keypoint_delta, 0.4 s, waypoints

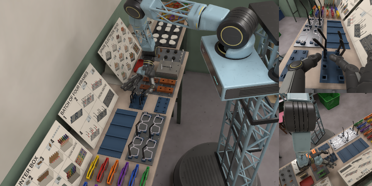R -71 1311 1310, -23 57 -79, -96 0 28, 24, tips 0 -25 176, 30 125 157, 0 22 178, -30 123 158. Camera 1390, -5 71 71, 100 7 0

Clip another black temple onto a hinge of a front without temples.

R497509485503500499495500501t500500500i500500500m500501500r500502498
